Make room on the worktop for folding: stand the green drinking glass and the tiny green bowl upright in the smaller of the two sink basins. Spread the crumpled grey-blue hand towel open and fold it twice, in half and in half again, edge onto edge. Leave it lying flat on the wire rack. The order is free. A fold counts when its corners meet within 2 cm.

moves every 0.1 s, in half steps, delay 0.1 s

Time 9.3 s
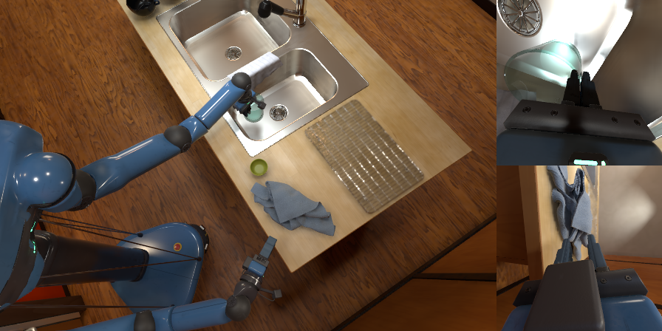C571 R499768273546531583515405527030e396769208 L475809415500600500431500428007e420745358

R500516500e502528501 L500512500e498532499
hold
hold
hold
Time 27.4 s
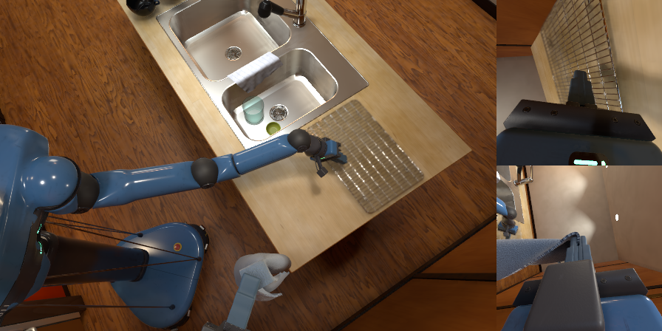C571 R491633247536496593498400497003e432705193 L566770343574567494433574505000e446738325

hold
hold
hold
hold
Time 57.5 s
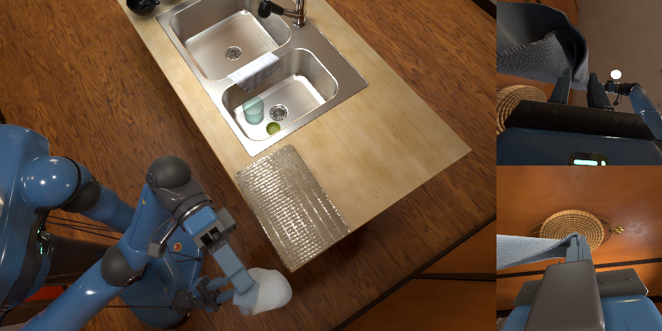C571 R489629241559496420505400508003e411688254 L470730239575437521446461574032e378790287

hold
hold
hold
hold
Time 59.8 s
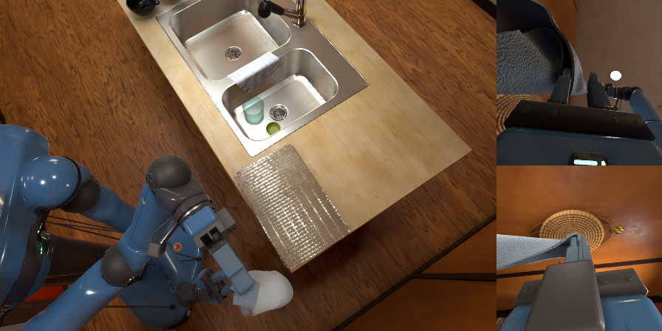C571 R489629241559496420504400508003e411688254 L474721246575437521446461574032e380790287

hold
hold
hold
hold
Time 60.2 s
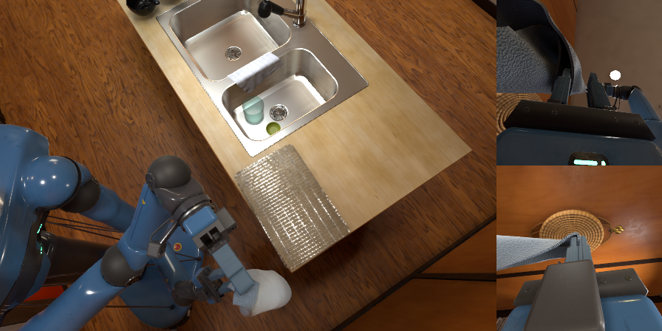C571 R489629241559496420504400508003e411688254 L473720246575437521446461574032e380790287

hold
hold
hold
hold
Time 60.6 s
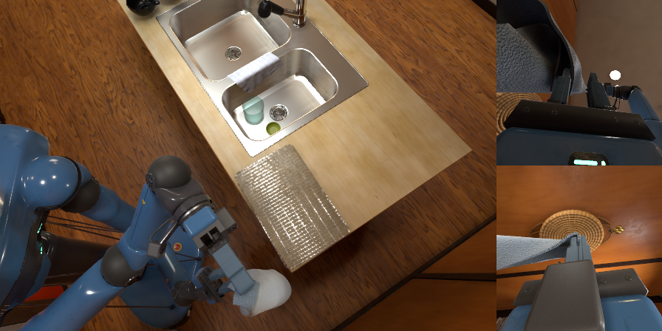C571 R489629241559496420504400508003e411688254 L473720246575437521446461574032e380790287

hold
hold
hold
hold
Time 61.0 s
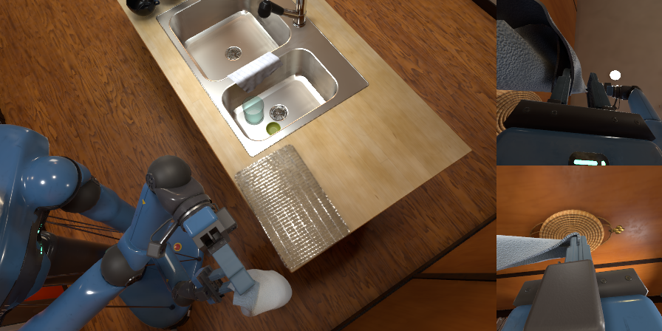C571 R489629241559496420504400508003e411688254 L473720246575437521446461574032e380790287

hold
hold
hold
hold
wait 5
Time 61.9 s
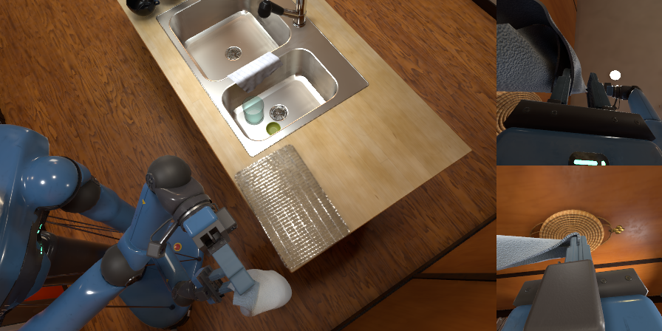C571 R489629241559496420504400508003e411688254 L473720246575437521446461574032e380790287

hold
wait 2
L500500500500500500468
hold
hold
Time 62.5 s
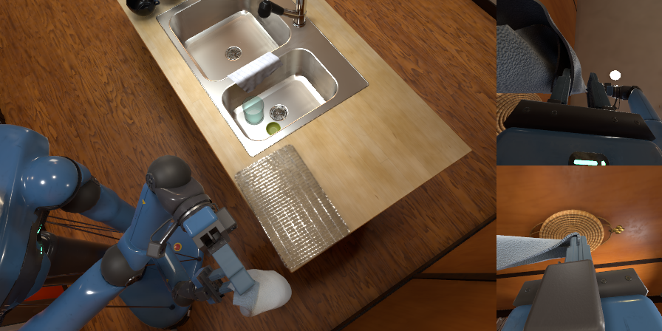C571 R489629241559496420504400508003e411688254 L473720246575437521446461574029e380790287

hold
hold
hold
hold
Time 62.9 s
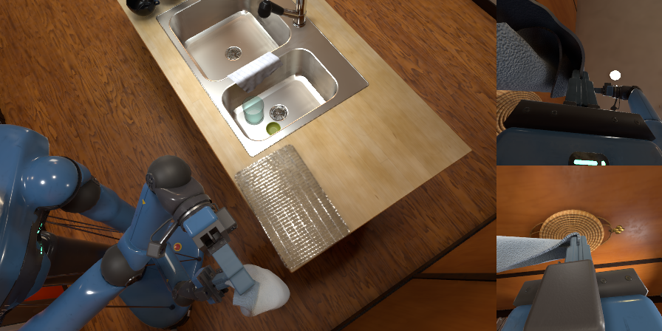C571 R489629241559496420504400508003e411688254 L473720246575437521446461574003e380790287

hold
hold
R502500501500492500500 L509500516505512510500
R505500504500482500500 L518500535510524519500
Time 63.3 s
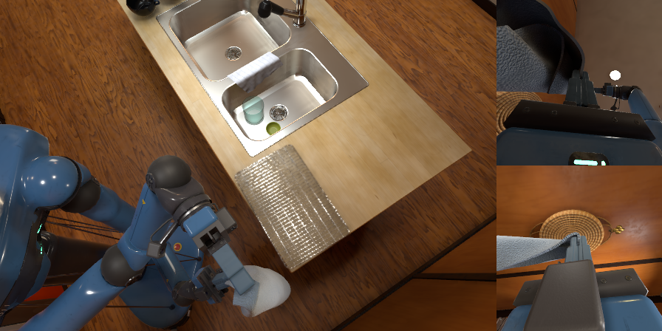C571 R490629241560497420504400508003e411688254 L474720246576438520447460575003e380790287

R506502507502478501500 L520498542511528521500
R504500506502478501500 L516498541509528521500
R505500504500480500500 L513498533509524516500
R504502501500484500500 L511500526508520514500
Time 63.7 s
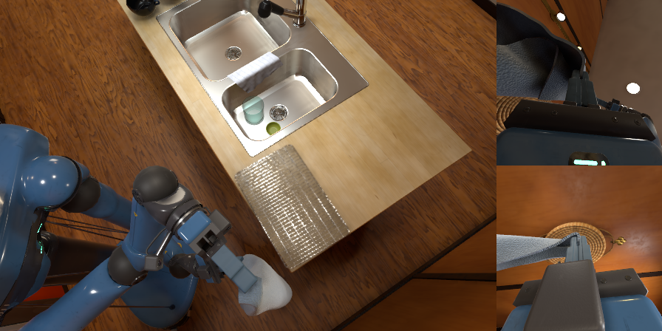C571 R491629243574498432503400507003e412696254 L478720256587450497472446580003e373792297

R504502500502486501500 L511502521506518513500
R504500501502484501500 L511502521506516513500
R505500504500484500500 L508500523506516511500
R505502504500484500500 L508498524506516511500
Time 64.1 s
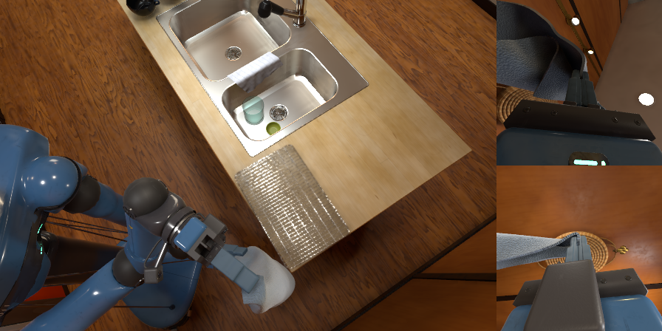C571 R492630243581499442503400507003e413700253 L481720261590459483488441579003e371792299

R503502503501484503500 L508496524506516511500
R504502501501482503500 L508494523507516509500
R506500502502480501500 L509492525510516508500
R506500502502478501500 L510490530512516509500
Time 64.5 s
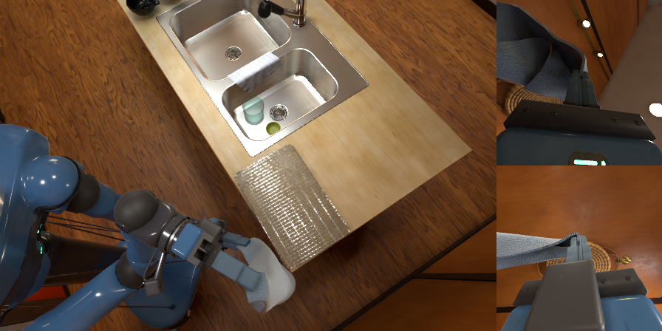C571 R493630244589500454503400506003e414703251 L483719267589467470501435576003e373792300

R507502505502474501500 L510484540515518510500
R509504506501468503500 L510476551520522508500
R510502506501464503500 L510470558524522505500
R510502506501462503500 L509466559525520503500
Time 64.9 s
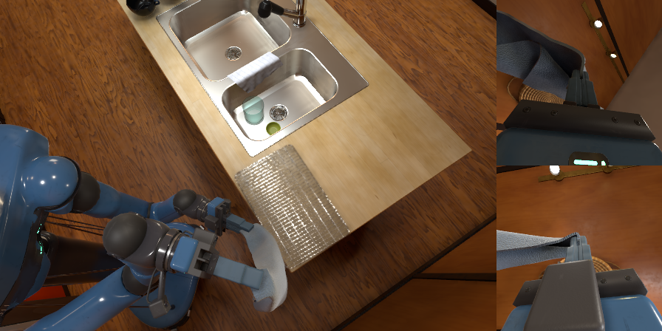C571 R495631245597502476503400505003e417706246 L485714278585477453516425565003e386790303

R512504507501462503500 L507464559525518501500
R510504506503460503500 L505462558525516501500
R508502507503460503500 L498460559523514501500
R508502507501460503500 L490456558524510499500
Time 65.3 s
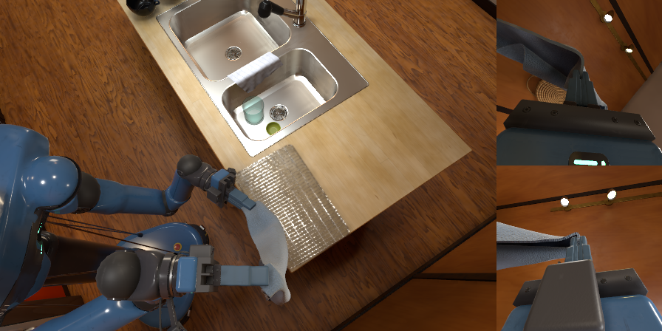C571 R498632247600504505504400504003e423707236 L486706292579488439523415547003e404783315

R510502506501460503500 L484454556522506498500
R510502506501460503500 L479452552522504498500
R509502506500460504500 L476452551520502497500
R509504506500460504500 L471450547519500497500
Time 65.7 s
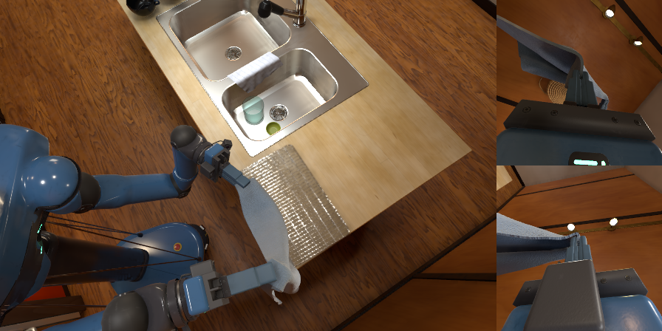C571 R500633248593506535505400505003e428707223 L482695304576497435523408531003e415773330

R510506506501462503500 L467448545519498495500
R510508506501464503500 L465448544519498495500
R509514506499466504500 L463448544519498495500
R507522505499468504500 L463448544519498495500
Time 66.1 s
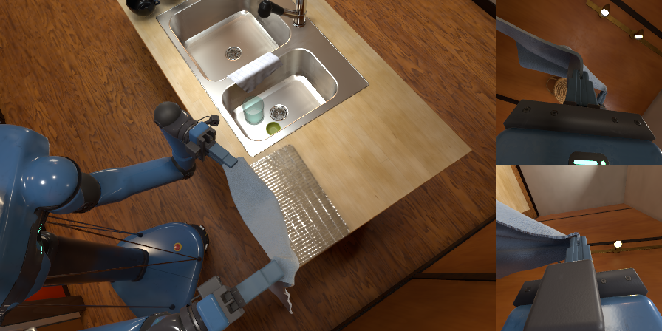C571 R502635250580509559506400507003e430706211 L475684314577504437519403517003e420761345

R507532505501470503500 L463448544517496494500
R507540505499472502500 L463450544517496494500
R507546503499472502500 L462452541517498496500
R507554503499474502500 L464456537515498495500
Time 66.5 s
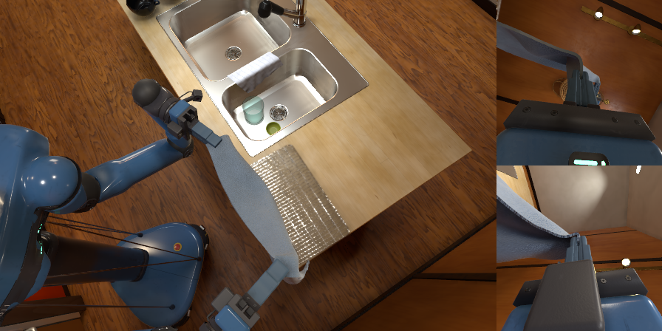C571 R504644251565510576505401509003e431710204 L466673324579510440515401504003e420747359

R505558504499476502500 L466464532513496494500
R505558504499476502500 L468470526510496495500
R506562502499478504500 L470474522510498495500
R505562504499480502500 L472476521509498495500
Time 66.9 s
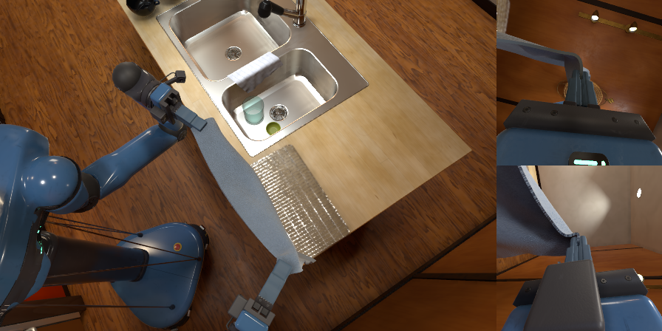C571 R505658252550512586506401510003e430716200 L459666331581512443511401495003e415739369

R501540503500488500500 L482484512
L494494504503500499500
hold
hold
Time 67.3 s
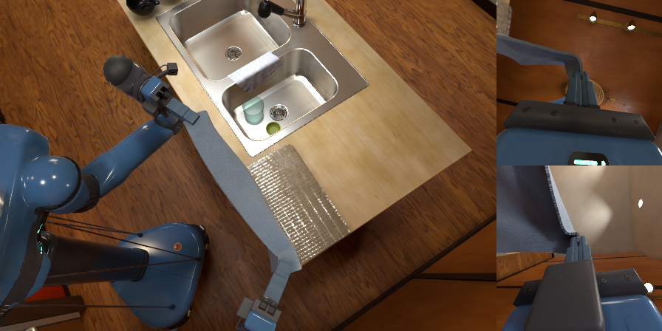C571 R506663252545511589505401510003e430719199 L457664332581512443510401493003e413736371

hold
hold
L498500499
hold
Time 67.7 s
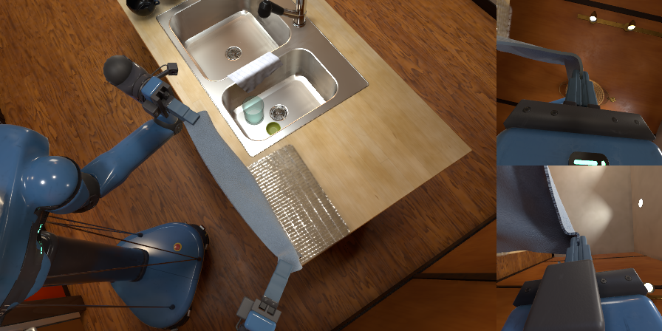C571 R506663252545512589505401510003e430719199 L457664332581512443510401493003e413736371

hold
hold
hold
hold
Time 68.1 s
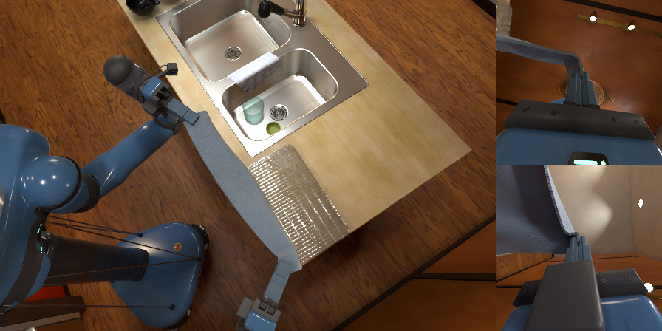C571 R506663252545512589505401510003e430719199 L457664332581512443510401493003e413737371

hold
hold
hold
hold
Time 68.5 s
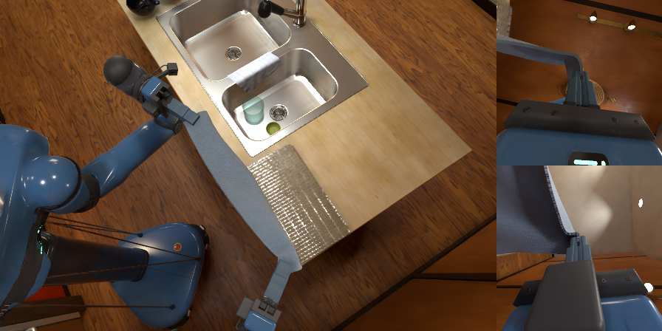C571 R506663252545512589505401510003e430719199 L457664332581512443510401493003e413737371

hold
hold
hold
hold
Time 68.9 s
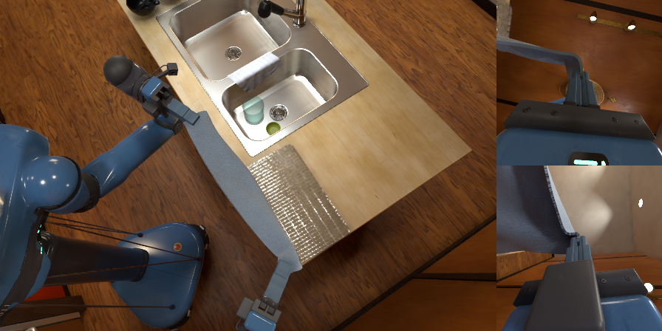C571 R506663252545512589505401510003e430719199 L457664332581512443510401493003e413737371

hold
hold
hold
hold
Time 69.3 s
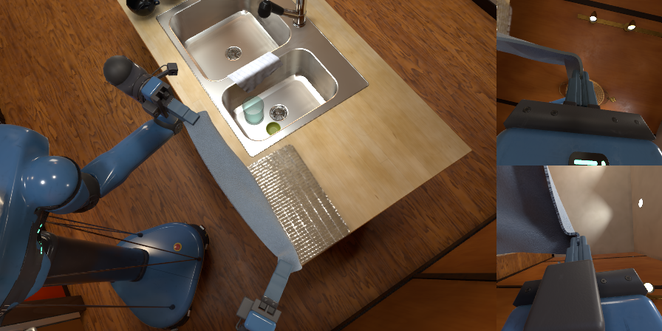C571 R506663252545512589505401510003e430719199 L457664332581512443510401493003e413737371

hold
hold
hold
hold
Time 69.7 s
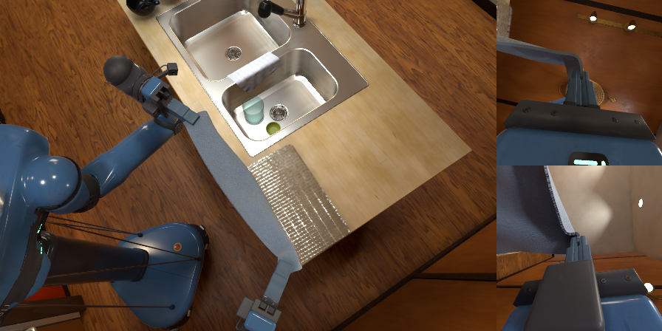C571 R506663252545512589505401510003e430719199 L457664332581512443510401493003e413737371

hold
hold
hold
hold
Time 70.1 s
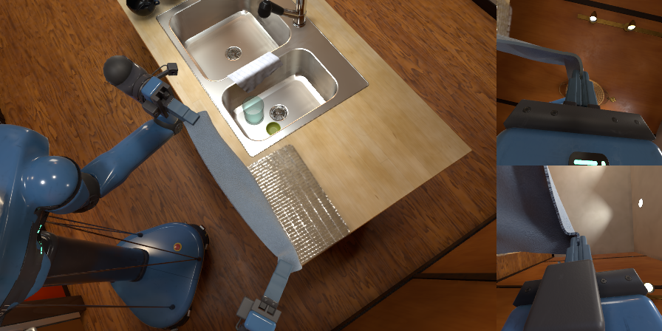C571 R506663252545512589505401510003e430719199 L457664332581512443510401493003e413737371

hold
hold
hold
hold
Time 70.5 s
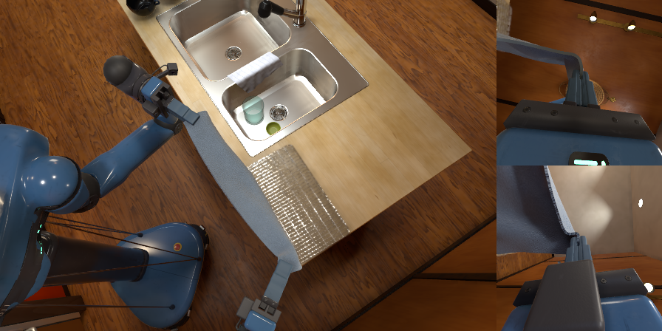C571 R506663252545512589505401510003e430719199 L457664332581512443510401493003e413737371

hold
hold
hold
hold
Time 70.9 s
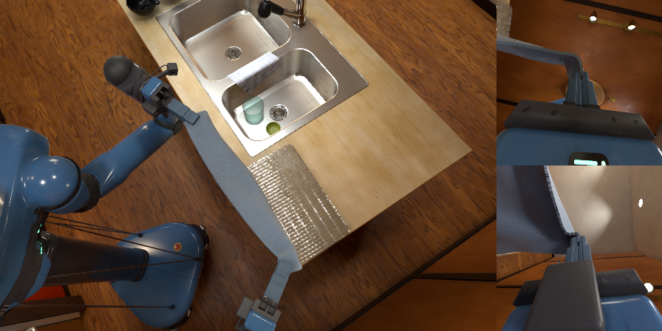C571 R506663252545512589505401510003e430719199 L457664332581512443510401493003e413737371

hold
hold
hold
hold
